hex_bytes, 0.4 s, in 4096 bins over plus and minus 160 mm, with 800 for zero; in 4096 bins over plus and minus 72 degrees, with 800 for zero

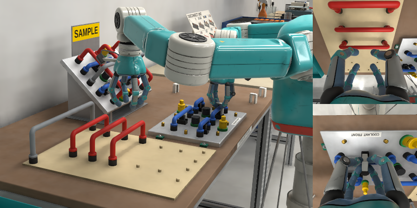R 227 415 1479, -1 100 0, -93 -1 -36, 16, tips 0 -14 121, 15 0 122, 0 15 122, -16 0 122. L -62 331 1176, 0 100 0, -36 0 93, 41, tips 0 27 123, 28 0 123, 0 -28 123, -28 0 123. Base. Camera 477, 1 27 96, 100 -3 0

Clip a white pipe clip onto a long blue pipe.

800800800800800800CC580076C8268B580083C8008C783774380083A800800800800800800ABD800800800800800800800800800800800800800800800
